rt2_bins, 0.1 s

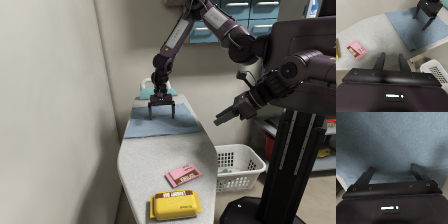R 183 -577 893, 0 0 -100, 71 -71 0, 106. L 261 -230 1005, 22 -73 -65, -96 -29 0, 38. Camera 783 -12 1269, -69 -60 -39, -64 77 -4

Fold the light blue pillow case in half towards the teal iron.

0 120 120 128 128 128 128 8 128 128 128 128 128 128 167
